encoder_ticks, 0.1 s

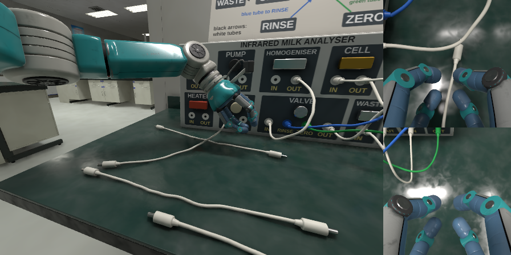R joints 80 102 -58 130 -95 70 9, 448 -368 230, 57 0 -82, -57 -71 -40, 22, tips 0 -18 123, 18 0 123, 0 18 123, -18 0 123. L joints 75 32 -60 65 -69 62 -100, 573 19 71, -2 -71 -71, -72 -48 50, 22, tips 0 18 123, 18 0 123, 0 -18 123, -18 0 123. Torso joints 340. Base. Head 19 19. Camera 166 30 193, 89 31 -33, 32 -95 0
2959,3206,1393,3530,966,2843,2148,22,0,-18,123,18,0,123,0,18,123,-18,0,123,2903,2417,1360,2790,1262,2753,906,22,0,18,123,18,0,123,0,-18,123,-18,0,123,340,0,0,2048,2264,2263

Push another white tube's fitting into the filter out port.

2959,3206,1393,3530,966,2843,2148,23,0,-18,123,18,0,123,0,18,123,-18,0,123,2911,2367,1369,2698,1287,2817,789,22,0,18,123,17,0,123,0,-17,123,-18,0,123,340,0,0,2048,2264,2264
